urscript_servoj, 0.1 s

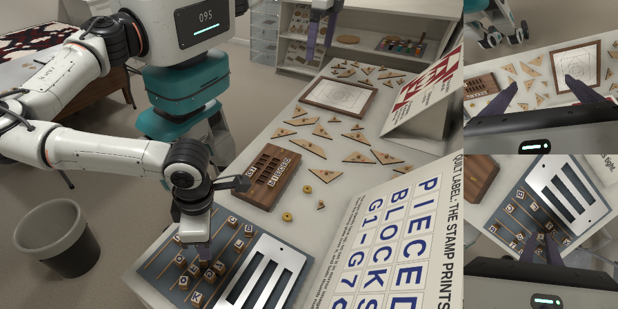R joints 76 66 -84 99 -96 84 -7, 450 -369 854, 0 0 -100, 65 -76 -1, 23. L joints 104 77 -81 123 -75 107 -132, 339 340 1037, 0 0 -100, 0 100 0, 128. Torso joints 354. Base. Camera 691 -540 1387, -49 56 -67, 77 63 -4
servoj([1.3326, 1.1539, -1.4737, 1.7315, -1.6800, 1.4676, -0.1243]) # right
rq_move(209) # right
servoj([1.8175, 1.3497, -1.4172, 2.1426, -1.3033, 1.8682, -2.3024]) # left
rq_move(0) # left
set_torso([0.354])
set_base([0.000, 0.000, 0.0000])

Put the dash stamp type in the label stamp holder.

servoj([1.3129, 1.1521, -1.4801, 1.7271, -1.6951, 1.4434, -0.1214]) # right
